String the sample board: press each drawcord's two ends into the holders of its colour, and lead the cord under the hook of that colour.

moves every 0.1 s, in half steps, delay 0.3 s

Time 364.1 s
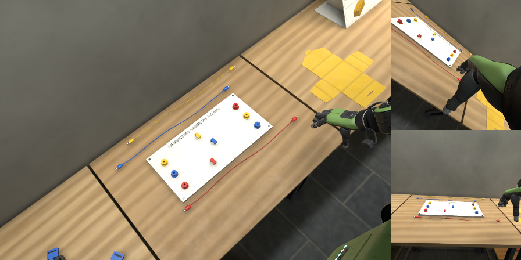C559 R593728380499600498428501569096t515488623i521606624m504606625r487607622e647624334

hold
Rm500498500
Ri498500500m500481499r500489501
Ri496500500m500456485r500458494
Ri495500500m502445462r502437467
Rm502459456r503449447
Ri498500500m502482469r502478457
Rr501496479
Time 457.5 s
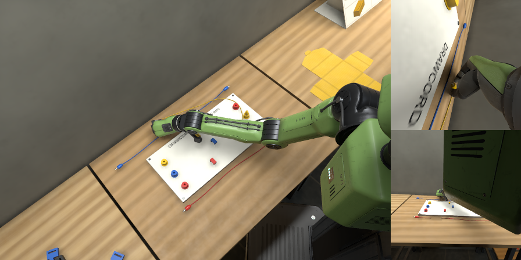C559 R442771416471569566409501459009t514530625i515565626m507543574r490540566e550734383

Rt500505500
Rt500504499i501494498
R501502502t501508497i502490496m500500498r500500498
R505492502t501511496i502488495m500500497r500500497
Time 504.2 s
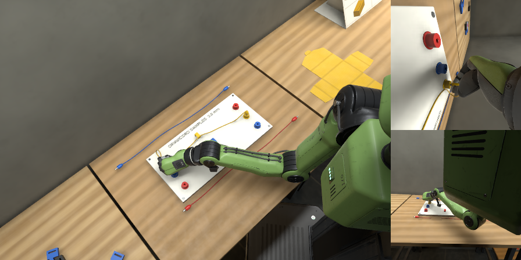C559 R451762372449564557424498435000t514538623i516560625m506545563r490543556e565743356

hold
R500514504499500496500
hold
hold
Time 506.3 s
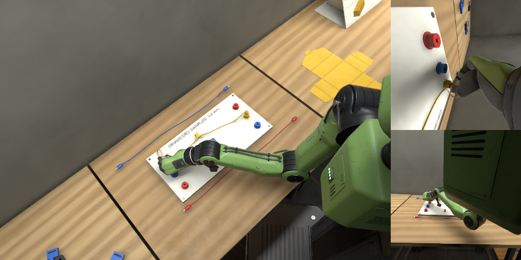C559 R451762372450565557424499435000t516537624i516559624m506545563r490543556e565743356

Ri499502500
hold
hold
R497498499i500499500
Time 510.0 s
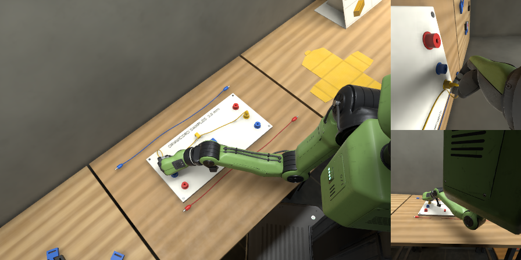C559 R451763372449565557424498435001t514535624i516557625m507545563r490543556e565743356

R505518502
hold
R505518502
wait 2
R504514500t506524490i505475488
R503510501t506521492i504477490
R501506502t506519493i504479491
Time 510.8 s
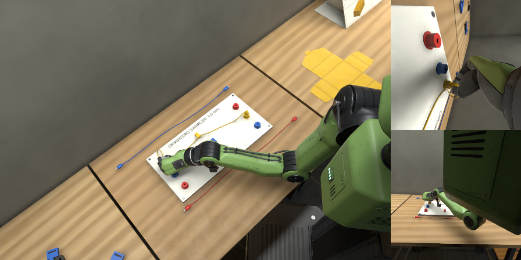C559 R451763372449564557424498435001t514535624i516557625m507545563r490543556e565743356

R500502500t506518494i504480492
R500500500t505517494i503481492
R500500500t504517494
R502500499i495481491
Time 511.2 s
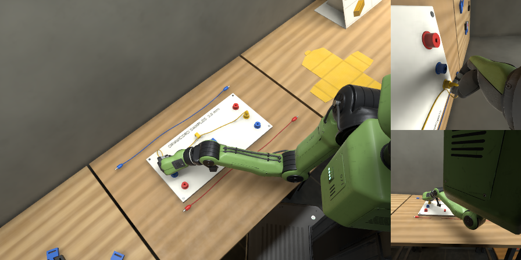C559 R450762372450565557424498435002t515535624i517558625m507545563r490543556e564743356

R502496499t504516495i498481492
Rt504511497i499488496m500500499
Rt504509497i501491497
Rt502510497i499490496
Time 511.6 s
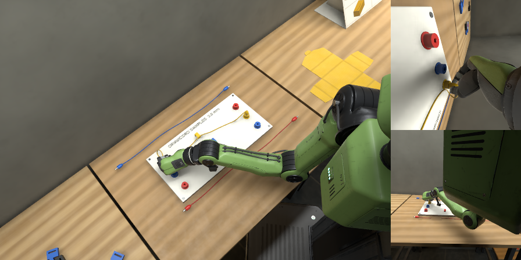C559 R451762372450566557424499435002t516534624i516557625m507545563r490543556e564743356

hold
Ri501491497
hold
R500496500
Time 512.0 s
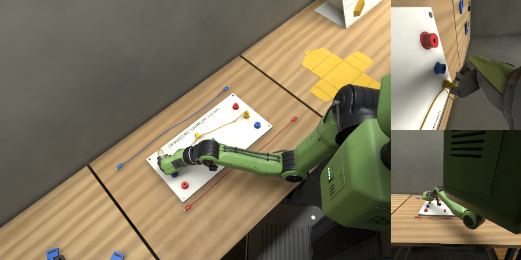C559 R450762372450566557424499435003t518533624i516557625m507545562r490543556e564743356

hold
R500496500
Rt500510497
hold
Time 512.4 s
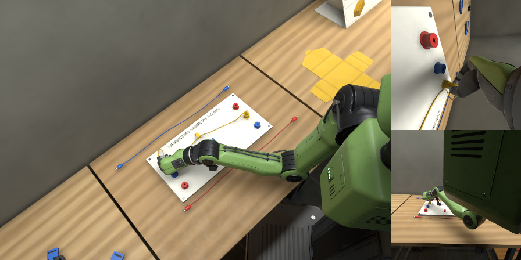C559 R450762372450566557424499435003t518533624i516557625m507545562r490543556e564743356

hold
R502498499t500505499i501495499
R502500499t501500500i500499500
Rt500498500i500501500
Rt500497500i500503500
Rt500496500i500504500
Rt499493500i499509500m500500502r500499502
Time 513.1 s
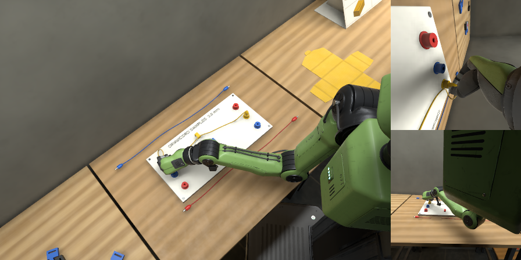C559 R450761372450565557424499435005t519532625i516558626m507545562r490543556e564743356

Rt498495500m500497504r500498506
Rt497497500m500499505r500497507
Rm500499508r500498506
Rr500499504
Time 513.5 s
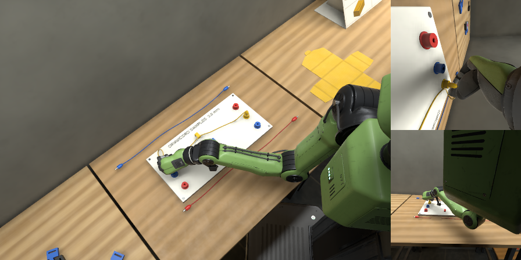C559 R450761372450565557424499435015t518525625i515566626m507544564r490542558e564743356

R500502500m500501504
R499504498m499500502r500500502
Rm499500502
hold
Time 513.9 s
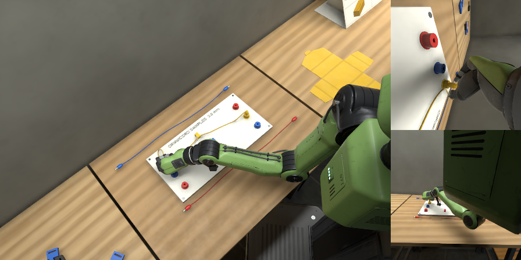C559 R450762372450565557424499435016t516525625i515568626m507543572r490540565e564743356

Rm500500502
hold
R505494492500498500500
R515484477503496501500
R528474472500494500500i500501500
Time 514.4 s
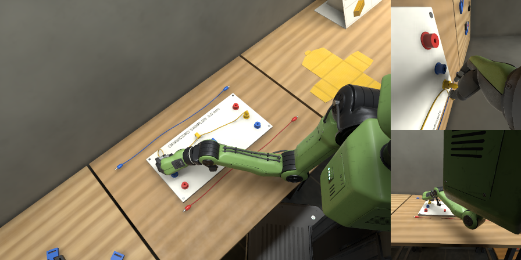C559 R450762372450565557424499435016t515525625i515569626m506543574r490540566e564743356

R541470478
R550470490497500497500t500499500
R557472504496502495500
R561476515495506493500i500501500
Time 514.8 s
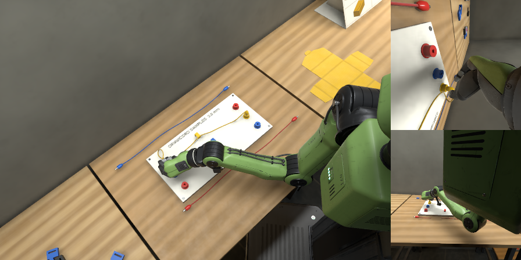C559 R456757367448565556426499433017t515525625i515569626m506543574r490540566e569743352

R563482525495508491500
R562490532495512491500t500499500
R560498539493514494500
R554506546493516494500t500499500i500501500
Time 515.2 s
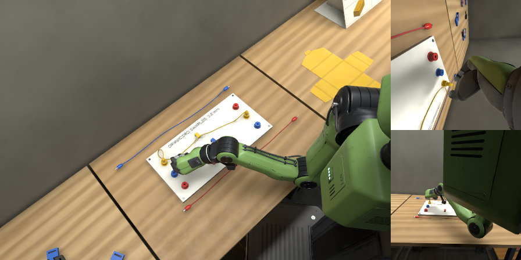C559 R469752369454569555424500435018t515524625i515570626m506543575r490540566e577745353

R547512550495516493500
R537518552496516495500t500499500
R527520554497516497500
R518520553497516499500t500498500i500501500
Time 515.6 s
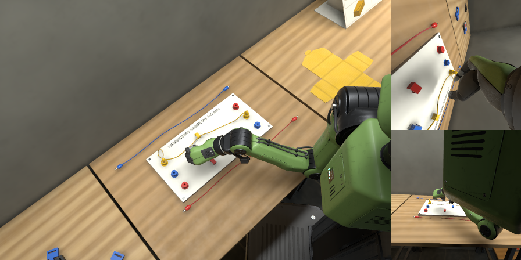C559 R481753378463574556417501444019t515523625i515571626m506543575r490540566e586746363

R513518551498514501500
R508514538498510501500
hold
hold
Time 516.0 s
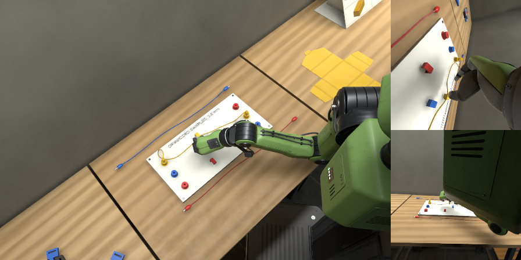C559 R486757388470576558412501453021t515522625i515571626m506543575r490540566e591745372

hold
hold
R493500503499500498500t500505500i500494500
R482500503499502496500t500506500i500493500
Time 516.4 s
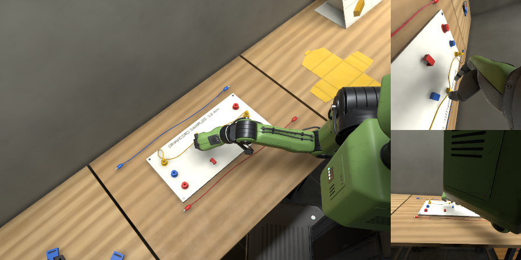C559 R487758392472576558410500456022t515521625i515572626m506543575r490540566e592744377

R475500503499504496500t500506500i500493500
R475500503497504497500t500505500i500492500
R476504505495506498500t500505500i500492500
R478504509495506498500t500505500i501492500
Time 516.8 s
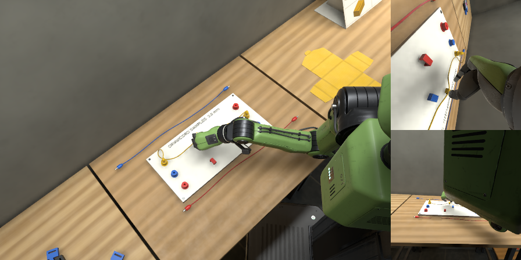C559 R484758392474577558410502457014t515526625i516567626m506543575r490540566e590744377

R480504510495508498500t500505500i501492499
R482506513493510498500t500505500i501492499
R484510515492512497500t499505500
R486514514490512497500t499506500
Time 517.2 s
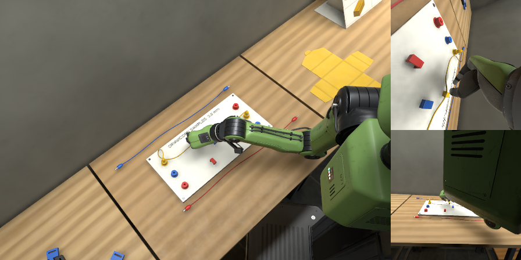C559 R479759394478580556408502462003t515532625i516556626m506543575r490540566e582744377

R491516510493510498500t500506500
R495516504493506498500t500506500
R501514497t501505499i501496499m500500499
R506510493497500499500t501509497i502491497m500500497r500501498
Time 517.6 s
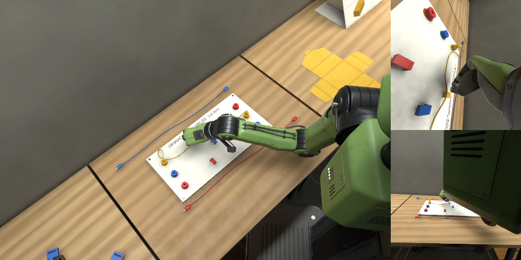C559 R476762397484583553405502469000t515538625i517551626m506543575r490540566e578743379

R511506489t501511496i502488496r500500497
R511502485500498500500t501512495i502486494m500500497r500500497
R513502484500496500500m500500497r500500497
R514502486500496500500i502487495m500500497r500500497
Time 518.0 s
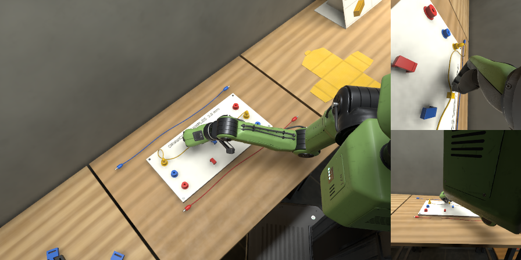C559 R477765396486585551405502470000t515541625i518551625m506543572r490540564e578743378

R512500487m500500497r500500497
R510496488500498500500i502489496m500500497r500500497
R510496488500498500500t501508498i500493498m500500497r500501497
R509498490500498500500t501507498i499496498m500501498r500501499
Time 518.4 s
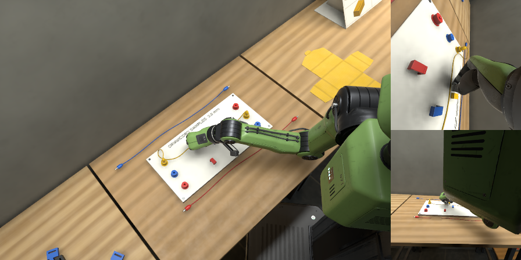C559 R479765393485585550405502468000t514540624i518550625m506543569r490540561e581744376

R504498494m500500501r500501501
Rt501504499i500499500m500500504r500500504
R500500500t501505499m500500505r500499504
Rm500500504r500499504
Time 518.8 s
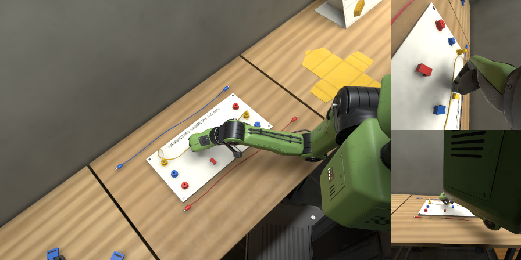C559 R481764391484585550406502467000t514539625i517549625m506544566r490541558e583744375

Rt502510497i501494498
Rt502511497i502491497m500500499r500501499
Rm500500497r500500497
Ri501492497r500500497
Rt501507498i500495498m500500498r500501498
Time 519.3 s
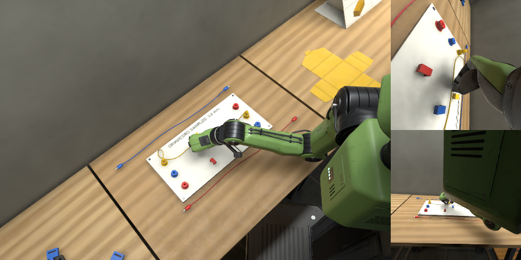C559 R481764391484585550406501467000t514540625i517550625m506544571r490541563e583744375

Rt501503499i499500500m500500501r500500501
Rt501503499i500501500m500500503r500500503
Rm500500504r500499504
Rt501511497i501492497m500500501r500500501
Rt501504499i499500500m500500501r500500501
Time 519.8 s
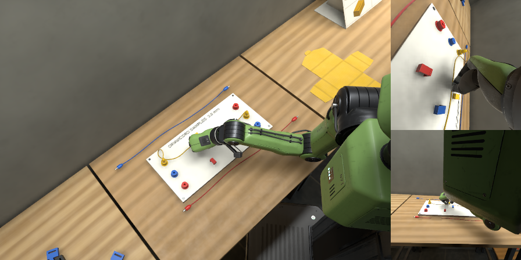C559 R481764391484585550406502467000t514539625i517550625m506544569r490541561e583744375

Rt501503499i500501500m500500501r500500501
Rm500500502r500500502
Rt502510497i501494498m500500501r500500501
Rt501504499i500501500
hold
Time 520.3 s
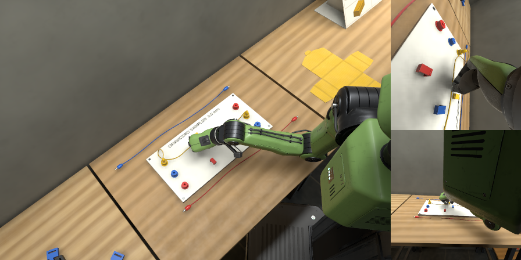C559 R481764391484585550406502467000t514539625i517550625m506544573r490541565e583744375

Rm500500501r500500501
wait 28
R499504498
R497508499
R498510501
R496508501
R495506504
R492504507500502500500
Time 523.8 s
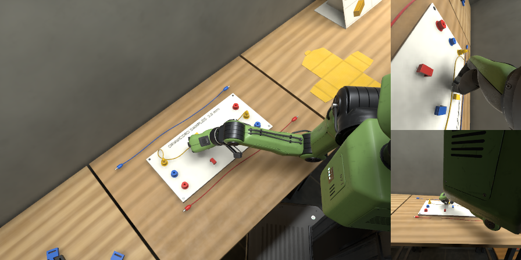C559 R481765391484585550406502466000t514539625i517550625m506544574r490541566e583744375

R491502510
R490500512500502500500
R490500512500502500500
R490500512500502500500t502516495i502486494m500500497r500500497
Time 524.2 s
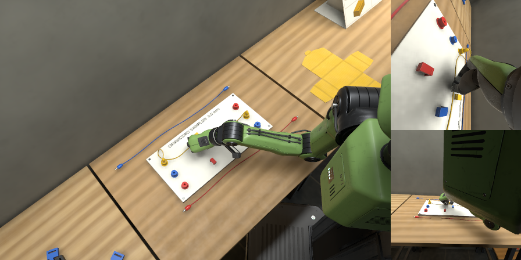C559 R480767392484585550406502467000t514539625i517550625m506544574r490541566e582744375

R490500512500502500500
R491500510500502500500m500500497r500500497
R493502509500502500500m500500497r500500497
R493502509500502500500m500500497r500500497
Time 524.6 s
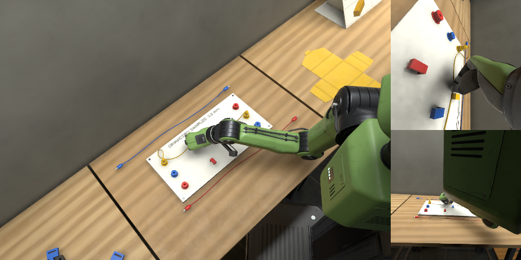C559 R478767395485585550405502469000t513539625i518547624m506544572r490541564e579743377

Rt503513496i500494497m500500497r500500497
Rt503512497i500495498m500500497r500501497
Rt503511497i500496498m500500497
Rt503511497i501493497m500501498
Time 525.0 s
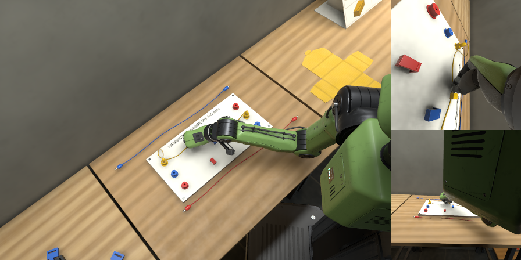C559 R476767397486585551404502470000t512538625i519545624m506544569r490541561e578743378

Rt503512496i501491496m500501498r500501499
Rt503513496i502489496r500501498
R500500500t503514495i502488495m500500498
R504496494498500505500t504515495i503487495
R509488486497500508500m500500499
